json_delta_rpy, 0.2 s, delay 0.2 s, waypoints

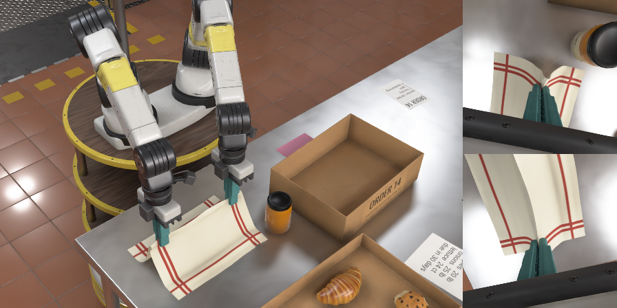R 577 -371 101, 1 0 -100, 100 -1 1, 2. L 578 -151 100, 0 0 -100, 100 -1 0, 2. Camera 1465 -942 1281, -57 50 -65, 65 76 1

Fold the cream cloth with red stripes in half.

{"right": {"position": {"x": 27.0, "y": 0.7, "z": 74.0}, "rotation": {"roll": -0.2, "pitch": 0.3, "yaw": 0.5}, "grip": 0.01}, "left": {"position": {"x": 25.4, "y": 2.1, "z": 74.0}, "rotation": {"roll": 0.0, "pitch": 0.2, "yaw": 0.4}, "grip": 0.00}}
